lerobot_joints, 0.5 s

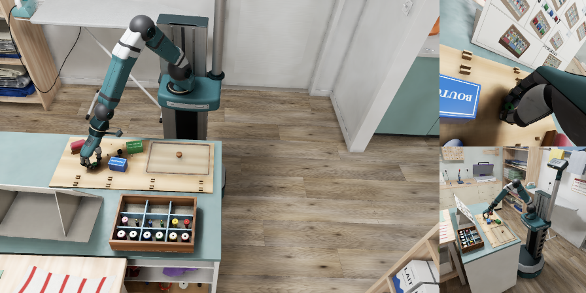R joints 35 29 114 1 0, 525 -303 24, 0 0 -100, 82 -57 0, 16, tips 15 29 125, 21 60 126, 4 60 126. Torso joints 588. Base. Camera 1402 212 1133, -68 0 -73, -5 100 6
{"j1.pos": 34.7, "j2.pos": 28.7, "j3.pos": 113.8, "j4.pos": 0.5, "j5.pos": 0.2, "grip.pos": 16, "thumb_x.pos": 15.0, "thumb_y.pos": 29.0, "thumb_z.pos": 125.2, "index_x.pos": 21.0, "index_y.pos": 59.8, "index_z.pos": 125.6, "middle_x.pos": 3.7, "middle_y.pos": 59.8, "middle_z.pos": 125.9, "t1.pos": 587.6, "forward.pos": 0.0, "left.pos": 0.0, "turn_left.pos": 0.0}

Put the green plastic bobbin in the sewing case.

{"j1.pos": 34.8, "j2.pos": 27.5, "j3.pos": 113.8, "j4.pos": 1.6, "j5.pos": 0.1, "grip.pos": 0, "thumb_x.pos": 16.0, "thumb_y.pos": 41.1, "thumb_z.pos": 122.2, "index_x.pos": 21.1, "index_y.pos": 54.6, "index_z.pos": 124.5, "middle_x.pos": 4.6, "middle_y.pos": 55.3, "middle_z.pos": 124.7, "t1.pos": 587.6, "forward.pos": 0.0, "left.pos": 0.0, "turn_left.pos": 0.0}
